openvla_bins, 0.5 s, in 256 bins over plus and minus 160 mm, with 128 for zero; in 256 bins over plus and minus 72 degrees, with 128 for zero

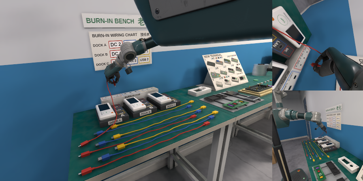R -134 -52 763, 2 54 84, -97 20 -11, 1, tips 16 36 124, 17 58 125, 7 45 63, -10 43 56, -22 41 51. Base. Camera 345, -7 -95 -31

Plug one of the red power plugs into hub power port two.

113 161 146 135 125 136 0 127 128 128 128 128 128 128 128 128 128 128 128 128 128 128 128 128 128
